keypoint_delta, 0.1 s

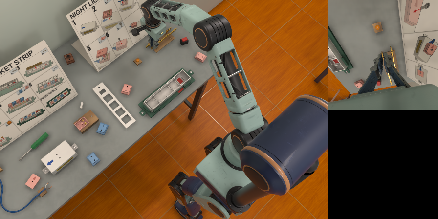R 36 1404 864, 5 100 5, -69 0 73, 6. Base. Camera 1467, 5 93 37, 100 -6 0

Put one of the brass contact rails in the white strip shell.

R501500498496500504503500496 B500500500
